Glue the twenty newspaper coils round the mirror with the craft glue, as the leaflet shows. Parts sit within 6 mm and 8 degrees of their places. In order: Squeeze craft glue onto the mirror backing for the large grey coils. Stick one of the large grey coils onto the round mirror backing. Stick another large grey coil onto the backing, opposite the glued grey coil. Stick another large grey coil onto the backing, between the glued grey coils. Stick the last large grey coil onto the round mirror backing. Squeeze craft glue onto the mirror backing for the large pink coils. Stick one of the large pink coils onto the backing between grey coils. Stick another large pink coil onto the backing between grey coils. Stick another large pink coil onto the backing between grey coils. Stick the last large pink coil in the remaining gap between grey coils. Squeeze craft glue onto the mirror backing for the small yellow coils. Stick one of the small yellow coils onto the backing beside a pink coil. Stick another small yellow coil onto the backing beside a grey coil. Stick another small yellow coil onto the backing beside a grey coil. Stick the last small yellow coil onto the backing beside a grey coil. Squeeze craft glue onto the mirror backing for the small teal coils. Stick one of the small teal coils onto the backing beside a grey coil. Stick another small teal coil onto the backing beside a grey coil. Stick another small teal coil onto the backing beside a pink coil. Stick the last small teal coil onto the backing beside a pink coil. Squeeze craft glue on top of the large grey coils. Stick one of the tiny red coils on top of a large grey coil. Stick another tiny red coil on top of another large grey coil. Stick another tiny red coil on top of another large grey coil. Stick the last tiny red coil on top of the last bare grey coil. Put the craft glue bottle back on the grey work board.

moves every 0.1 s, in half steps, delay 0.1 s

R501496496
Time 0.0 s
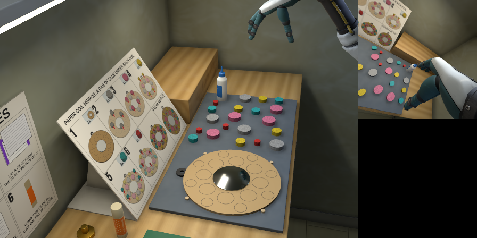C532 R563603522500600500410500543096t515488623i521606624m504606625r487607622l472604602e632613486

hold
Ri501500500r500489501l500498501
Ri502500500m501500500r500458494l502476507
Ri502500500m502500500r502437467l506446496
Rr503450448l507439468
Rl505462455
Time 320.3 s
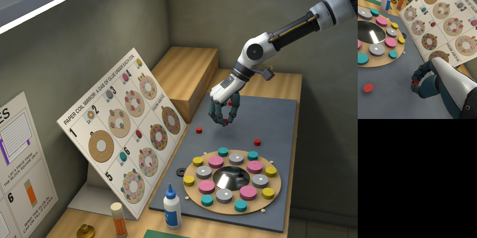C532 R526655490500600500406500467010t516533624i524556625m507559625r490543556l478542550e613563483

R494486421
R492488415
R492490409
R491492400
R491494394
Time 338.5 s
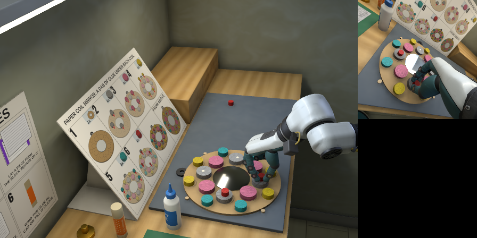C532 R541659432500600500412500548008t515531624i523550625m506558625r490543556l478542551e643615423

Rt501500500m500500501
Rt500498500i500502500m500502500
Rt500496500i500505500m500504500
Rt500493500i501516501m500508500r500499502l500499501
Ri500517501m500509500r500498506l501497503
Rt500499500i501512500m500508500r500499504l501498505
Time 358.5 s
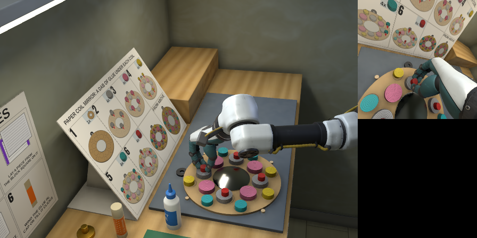C532 R507659445500600500433499574010t516533624i523560625m507556624r490543556l478542551e604617422

hold
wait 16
Rt499510497m500499500
hold
hold
hold
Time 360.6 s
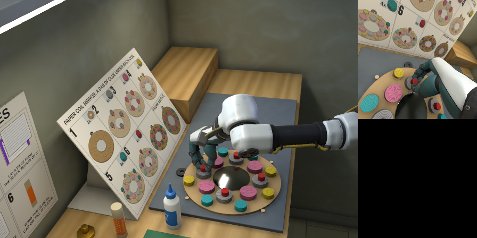C532 R507659445499600500433499574010t515533624i523560625m506556625r490543556l478542551e604617422

hold
hold
hold
hold
hold
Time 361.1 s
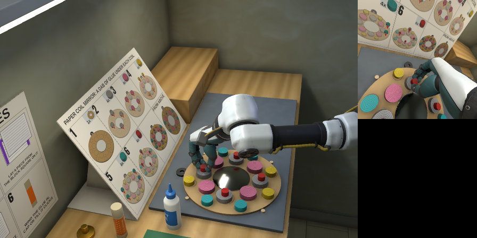C532 R507659445499600500433499574010t515533624i523560625m507557625r490543556l478542551e604617422

hold
hold
hold
hold
hold
hold
hold
hold
hold
hold
hold
hold
hold
hold
hold
hold
hold
hold
Rt501510497
hold
hold
hold
hold
hold
hold
hold
hold
hold
hold
hold
hold
hold
hold
hold
hold
hold
hold
hold
hold
hold
hold
hold
hold
hold
hold
hold
hold
hold
hold
hold
hold
hold
hold
hold
hold
hold
hold
hold
hold
hold
hold
hold
hold
hold
hold
hold
hold
hold
hold
hold
Rt502510497i499493497
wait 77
Ri499494498m499498499
hold
hold
hold
hold
hold
hold
hold
hold
hold
hold
hold
hold
hold
hold
hold
hold
hold
hold
hold
Rt500510497i499493498m501499500
hold
hold
hold
hold
hold
hold
hold
hold
hold
hold
hold
hold
hold
hold
hold
hold
hold
hold
hold
hold
hold
Rt502510497m500498499
hold
hold
R501502498
hold
hold
hold
hold
hold
hold
hold
hold
hold
hold
hold
hold
hold
hold
hold
hold
hold
hold
hold
hold
hold
hold
hold
hold
hold
hold
hold
hold
hold
hold
hold
hold
hold
hold
hold
hold
hold
hold
hold
hold
hold
hold
R501500498
R501496498
R501494498
R499492497
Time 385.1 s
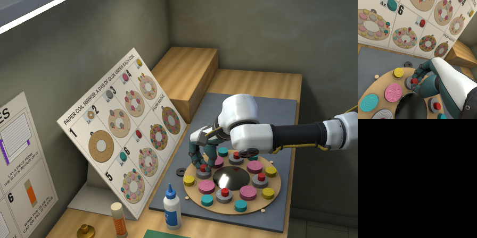C532 R507659445500600500433500574010t516534624i524560625m507557625r490543556l478542551e605617423

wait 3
Rt500505499i499496499m500499500
Rt500501500i500500501m500499500
Rt500498500i500502500m500502500
Rt500496500i500504500m500504500
Rt500494499i500507499m500510499r500499502l500499501
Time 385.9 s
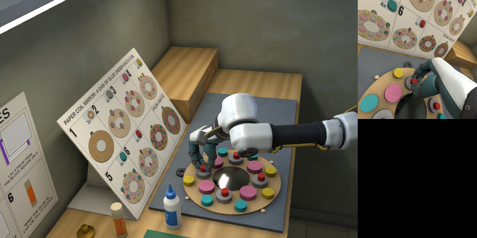C532 R507658445500600500433500574014t515531624i524562626m507558625r490543556l478542551e604617422

Rt500494500i500505500m500509500r500498506l501497503
Rt500498500m500505500r500499504l500499504
Rl500499503
R503492499r500499505l501499505
R503478499
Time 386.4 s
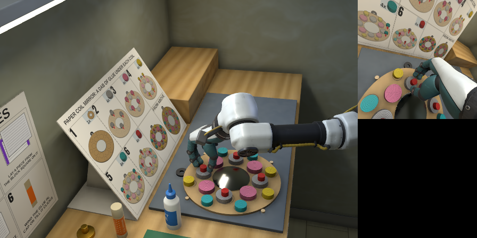C532 R507658445500600500433500574025t515527624i524567625m507567625r490541560l478540555e604617423

R501472485500496500500r500499505l501500504
R500476466500490500500r500500502l500500502
R501486441500482500500t500494500i499505500m500505500
R500490421500474500500
R500496410500470500500
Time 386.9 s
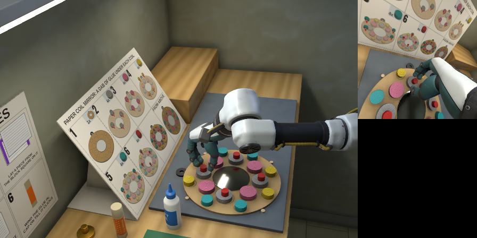C532 R507654440500600500428500570027t515526624i524568626m507568625r490540566l479539559e605618419

R500502410500470500500i500501500
R499508423500474500500
R498514439500480500500
R499518459500488500500
R500522478
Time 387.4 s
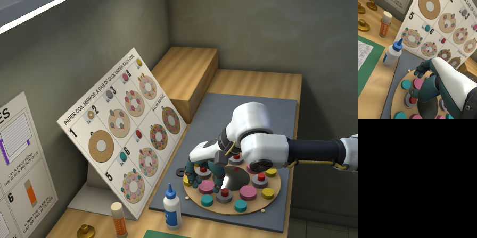C532 R507656420500600500414500551036t515521624i523572626m507572625r490540566l479539560e607620403

R500518494
R501510498
hold
hold
hold
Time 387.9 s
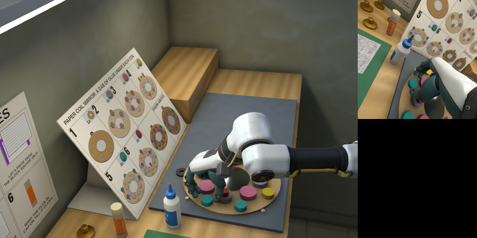C532 R507659418500600500414500551036t515521624i523572626m507572625r490540566l479539560e608620402

R501502498
R501506498
R503508499
R501506498
R500504500
R500502500
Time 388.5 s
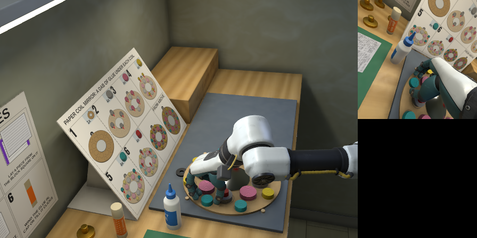C532 R507661418500600500414500550036t515521624i523572626m507572625r490540566l479539560e608620403

hold
hold
Rt500505500i500495500m500495500
hold
Ri500494500m500495500
Rt500504500i500494500m500495500
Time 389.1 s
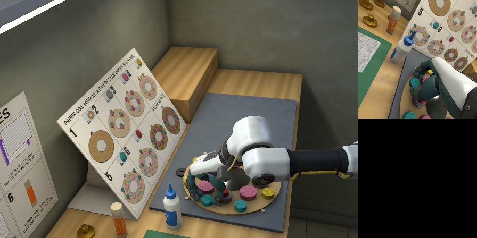C532 R507661418500600500414500551028t515525624i523568626m507568625r490540566l479539560e608620403

Rt500499500i500494500m500495500
Ri500494500m500495500
Rt500502500i500498500m500499500
Rt500507499i499497499m500498499r500500499l500500499
Rt501512498i499495498m499496498r500500497l501500497
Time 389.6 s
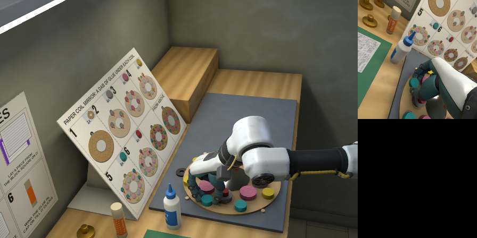C532 R507661418500600500414500551024t515524624i524563626m507563626r490540566l479539560e608620403

Rt501512497i499494497
Rt501512497i499492497m500494497r500500497l501501497
Ri499492498m500494498r500500497l501500497
Rl500500498
Rr500500497l500500498
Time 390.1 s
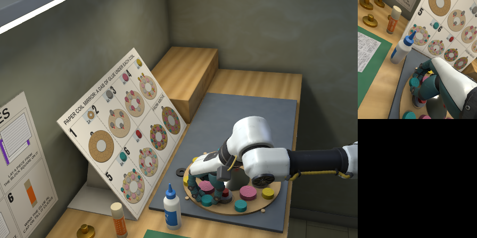C532 R507661418500600500414500551021t515527624i524563626m506563625r490540561l479539555e608620403

R501496498
R501494498r500501497l500501498
hold
R503492499
Rt500512497r500501498l500501499
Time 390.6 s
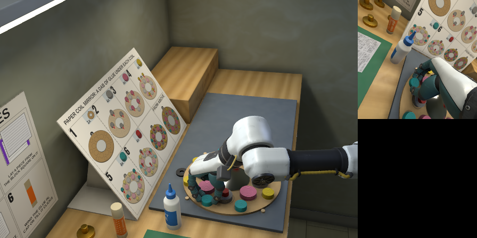C532 R507661418500600500414500551021t515526624i524562626m506563625r490541558l479540552e608620403

hold
hold
Rr500502499l500501499
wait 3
R501500498
hold
R501502498
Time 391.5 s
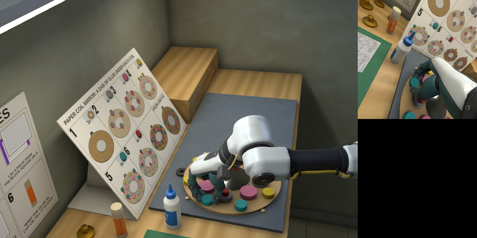C532 R507661418500600500414500551021t515526624i524562626m506563625r490543556l478542551e608620403

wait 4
Rt500506499i499497499m500497499
Rt501500500i500500501m500499500
Rt500498500i500502500m500502500
Rt500496500i500504500m500504500
Rt500494500i500510499m500509500r500499502l500499501
Rt500496500i500508499m500508500r500497503l501497503
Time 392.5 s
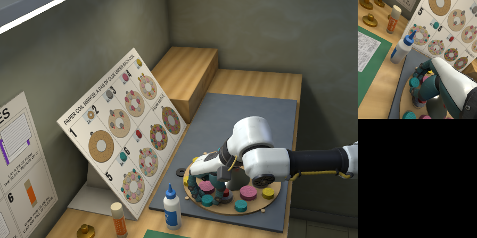C532 R507662418500600500414500551031t515522624i524568626m506567625r490543556l478542551e608620403

Rt500499500m500505500r500498506l500499504
Rt500502500i500501500m500501500r500499504l500499503
R501490498i500499500l500499506
R501480498r500500502
R501470498496498500500
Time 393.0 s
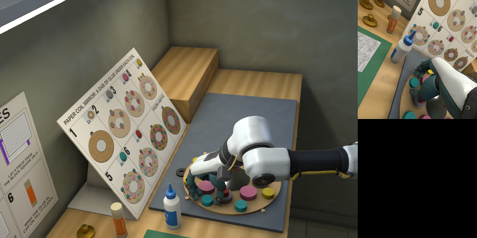C532 R507660418500600500414500551035t515522624i524572625m506572625r490541562l478539558e608620403

R500468500491494501500r500500502
R499468504485488501500r500500502
R497470507478484502500
R493472506471480504500t500488500i500512500m500512500r500500502
R489472506466480506500t500484500i500516500m500516500
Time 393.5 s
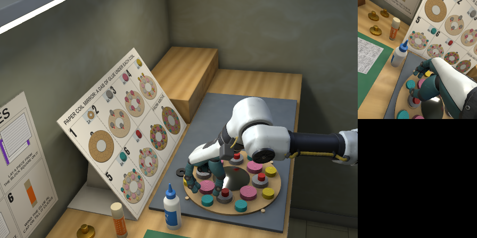C532 R507654419499599488410505543035t515522624i524572625m506572625r490540565l478539559e608620409

R485474505465482508500
R483474506462484509500
R481478506462486511500
R478480507462488511500
R474484505461490513500
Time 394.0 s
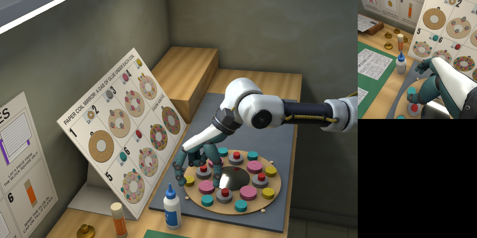C532 R502649419496591459404508527066t515506624i524587625m506588625r490540566l478539559e608615432

R473486503461492513500
R470490499460496515500
R469494497460500515500
R471500493462504515500
R475506488462508515500
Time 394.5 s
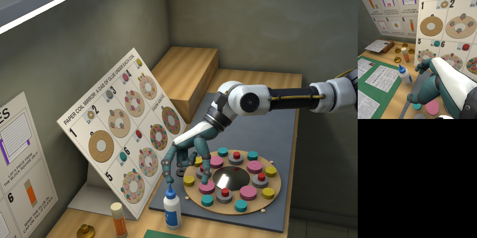C532 R495646419490572432402505520066t515506624i524587625m506588625r490540566l478539559e606609445

R480510484462510515500
R484516481462512515500
R489518479466514515500
R491518477472516511500
R493516474480512507500
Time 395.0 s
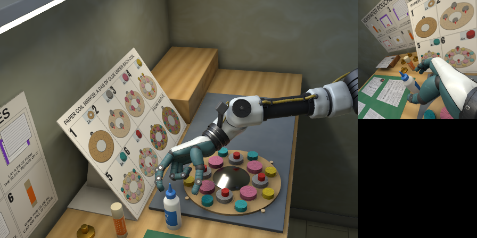C532 R490649414474545415405500530066t515506624i524587625m506588625r490540566l478539559e605610442

R491518469
R489516466
R490514470
R494508481
R497502490
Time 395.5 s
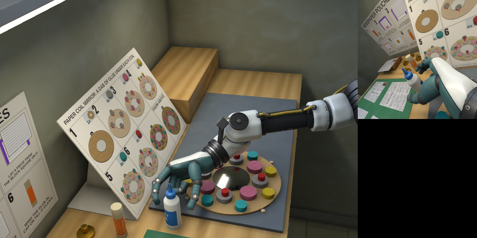C532 R488653407471540413405500532066t515506624i524587625m506588625r490540566l478539559e602613436

hold
hold
Rt500506500i500494500m500495500
hold
Ri500494500m500495500
Rt500504500i500495500m500495500
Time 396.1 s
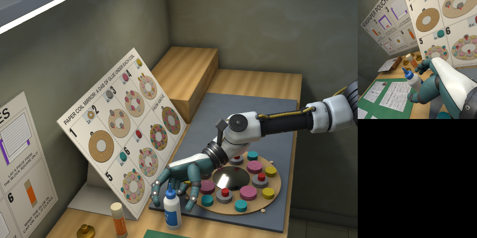C532 R487654407471541413405500532058t515510624i524583625m506584625r490540566l478539559e602613435

Rt500504500i500495500m500495500
Rt500504500i500495500m500495500
Rt500504500i500495500m500495500
Rt500504500i500495500m500495500
Rt500504500i500495500m500495500
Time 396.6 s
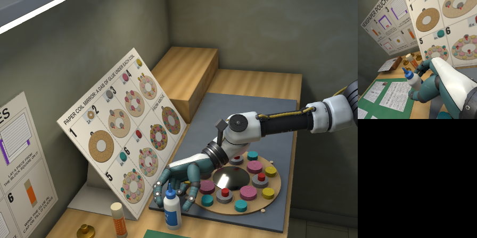C532 R487654407471541413405500532044t515516624i524574625m506576625r490540566l478539559e602613435

Rt499504500i500496500m500495500
Rt499504500i500495500m500495500
Rt500504500i500495500m500495500
Rt500505500i500495500m500495500
Rt500503499i500499499m500498499
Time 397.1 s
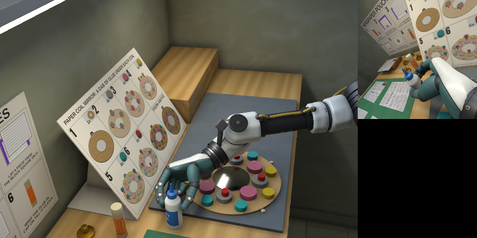C532 R487654407471541413405500532033t515521625i524568626m506569626r490540566l478539559e602613435

Rt501511498i499496499m500496498r500500498l501501499
Rt502519496i499493498m500492497r500500497l501501497
Rt502521495i499491498m500491497
Ri499489497m500489496r500500497l501500497
Rt501520494r500500497
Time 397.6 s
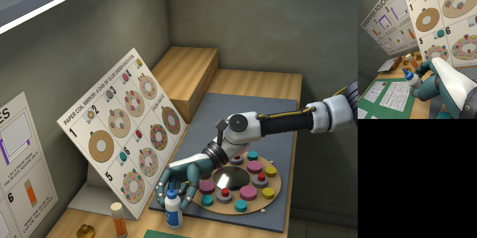C532 R487654407471541413405500532030t515523624i524568625m507568625r491540562l479540556e602613435

Rl500500498
Rr499500497l500500498
hold
Rt502520495r500501497l500501498
R501494498
R501484498
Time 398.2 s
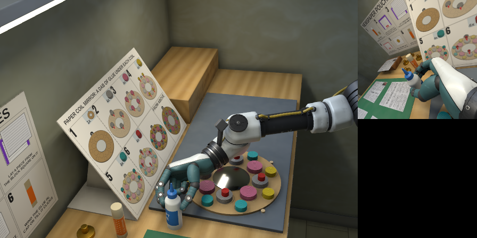C532 R487654407471541413405500532030t515523624i524567625m507568625r490541558l479540553e602613435

R501472498r499501499l500501499
R504460500500504500500
R506450502500510500500
R507442505500514500500t503520495r500501499l500501499
R509438505500516500500
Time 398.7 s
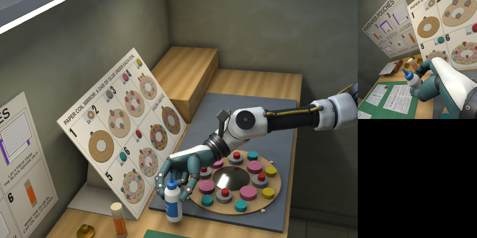C532 R488645408466541415407500537030t515523624i524567625m507568625r490542557l478542551e607613436

R509446505499516502500
R507458505499514502500
R504476501
hold
hold
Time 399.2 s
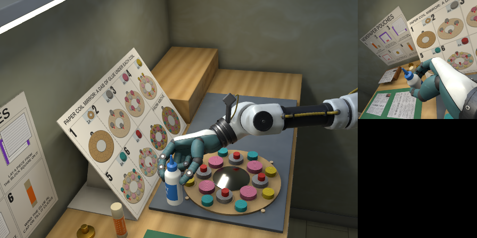C532 R489636409459541418411500545030t515523624i524567625m507568625r490542556l478542551e612614436

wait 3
R501498496
hold
hold
R501498498
hold
hold
B500498497
B499493489
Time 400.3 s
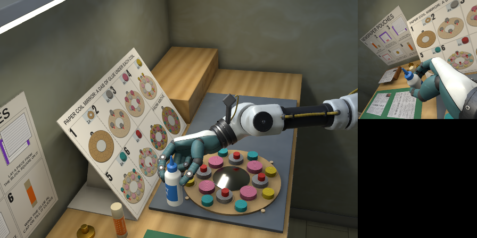C532 R489637410459541418411500545030t515523624i524567625m507568625r490542556l478542551e612614436

B497485476
B495476464
B493469453
B492464444
R504496501 B491460437
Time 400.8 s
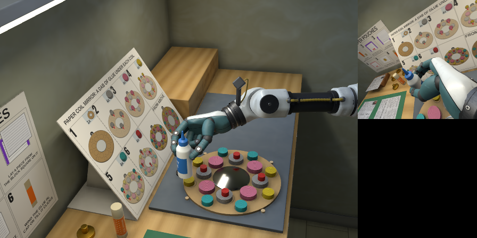C532 R497637437449541424417500556030t515523624i524567625m507568625r490542556l478542551e620614447

B490458434
B489457432
B490459434
B491462439
B492465445
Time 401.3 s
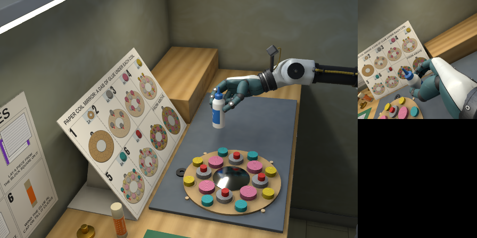C532 R524637489432540438433500574030t515523624i524567625m507568625r490542556l478542551e646614468

B493470454
B495478465
B497486477
B499493489
hold
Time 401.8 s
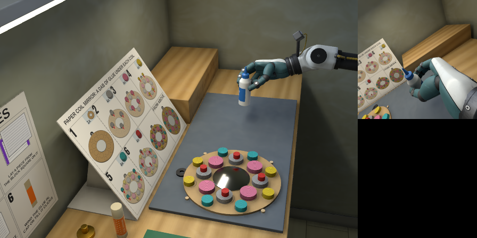C532 R545637514424540448444500583030t515523624i524567625m507568625r490542556l478542551e665614478

hold
hold
hold
hold
hold
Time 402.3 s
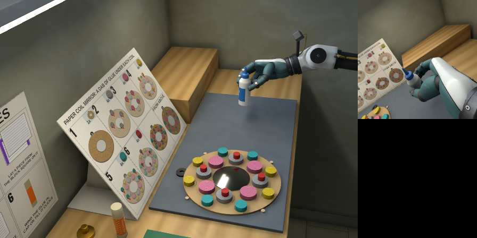C532 R544637514425540448444500583030t515523624i524567625m507568625r490542556l478542551e665614478

hold
hold
R495496509
R489498524
R481498540501502498500
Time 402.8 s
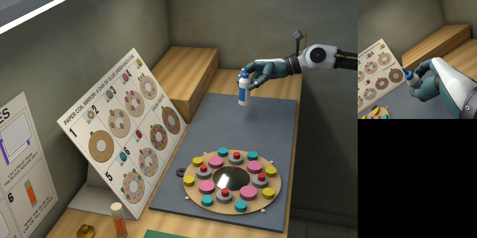C532 R544637515425540448443500583030t515523624i524567625m507568625r490542556l478542551e664614479

R475500548501504496500
R471502560501506498500
R470506568501506498500
R468512573500510500500
R469518576500512500500
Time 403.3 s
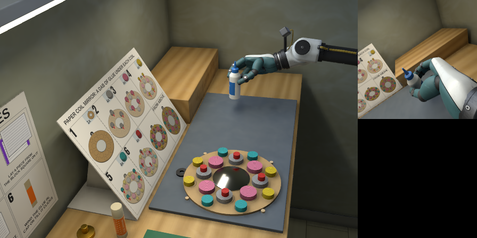C532 R537638529423541451446501584030t515523624i524567625m507568625r490542556l478542551e655611485

R471524570499512502500
R474528563499512502500
R480532552499510502500
R486532537
R491526522500504500500
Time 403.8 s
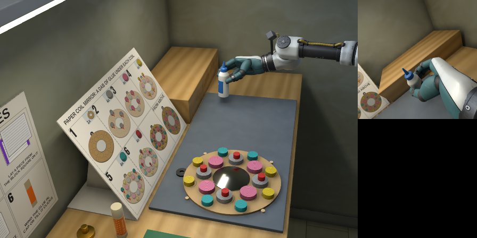C532 R531646545419539457454501589030t515523624i524567625m507568625r490542556l478542551e641606491

R496518509
R500510500
hold
hold
hold
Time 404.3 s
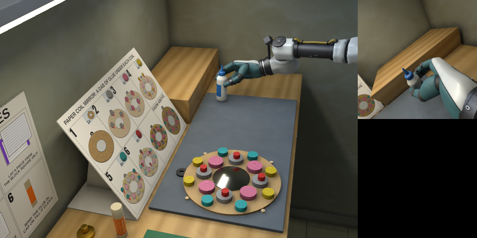C532 R530650548418540458455501589030t515523624i524567625m507568625r490542556l478542551e635603493

hold
hold
R501492496
R503492497
R503492497
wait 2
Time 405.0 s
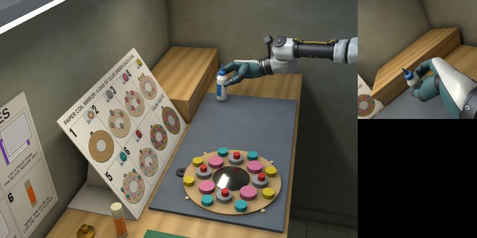C532 R530650548418540458455501589030t515523624i524567625m507568625r490542556l478542551e636604493

hold
R501496498
R501498498502500501500
R502500501503498499500
R503502499
R501500498
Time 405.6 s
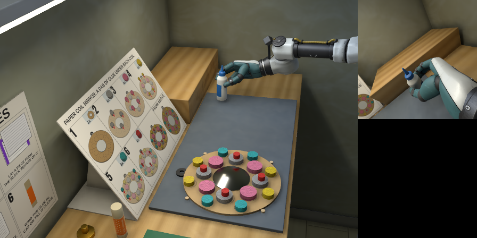C532 R530651548419540458454500589030t515523624i524567625m507568625r490542556l478542551e635603494

R501500498502500501500
R501498498
Rt502515497i499492499m499492498
Rt500505499i500497499m500497499
Rt499499500i500501500m500501500
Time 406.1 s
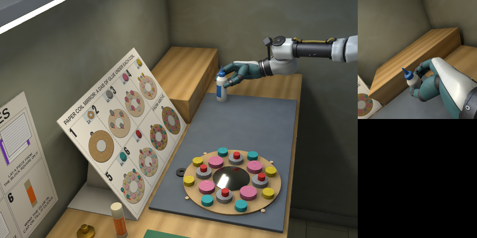C532 R530651548419540458454499589030t516522624i525567625m507568625r490542556l478542551e634602494

Rt499497500i500503500m500504500
Rt500496500i500505500m500505500
Rt500484500i499518500m500518500r500500503l501498503
Rt500485500i499517500m500517500r500499504l501497504
Rt500490500r500498507l500499503
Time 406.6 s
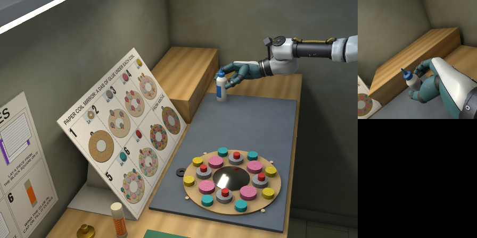C532 R530651549419540458454500589060t515508625i524584626m507584626r490542559l479540553e634602494

Rr500500504l500499502
Rr500500504l500500502
Rr500500502
Rr500500502l500500502
Rr500500502
Rl500500502
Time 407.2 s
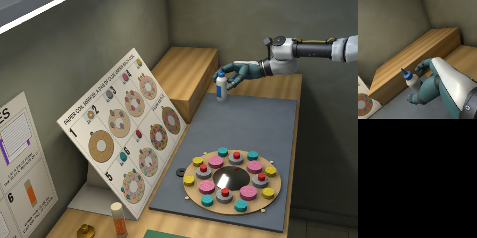C532 R530651549419540458454500589067t515505624i524587625m507588625r490541565l478540557e634602494

Rr500499501
hold
R507494498l501499501
R516490504
R531484510t500494500i500507500m499506500
R543478512
R557470509t500489500i500511500m500510500
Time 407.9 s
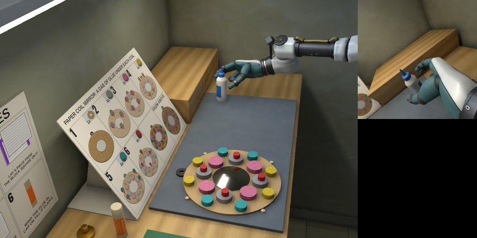C532 R532650550419541458454499589070t515504625i524589625m507590625r490540566l479539559e637603495

R564458505502502501500
R566446495504502501500t500491499i500509499m500510500
R561434485503498503500t500494499i500506499m500508500
R552424475503492503500t500495499i500505499
R543424467501488503500
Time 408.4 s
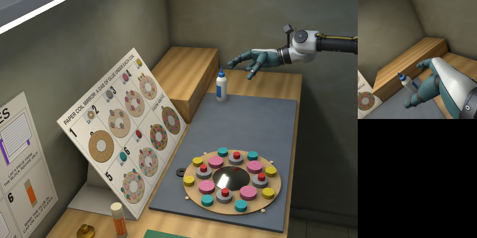C532 R547641551418541460455498589096t515490624i524604625m506604626r490540566l479539559e658604497

R534428466500484500500
R527438469496482499500
R518448475494484498500
R512460481496488499500
R506472485
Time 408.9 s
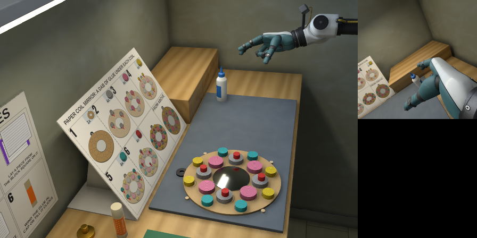C532 R556625544424540449444499583096t515488623i524606624m506606625r490540566l479539559e675593506

R503484493
hold
hold
hold
hold
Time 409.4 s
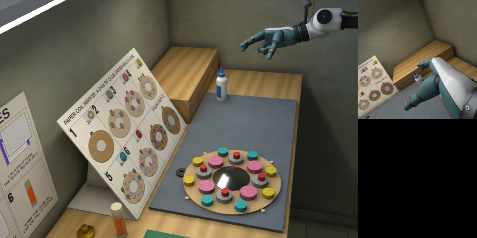C532 R557622543425540448443499582096t515488623i524606624m506606625r490540566l479539559e676591507

hold
R497498497
hold
hold
hold
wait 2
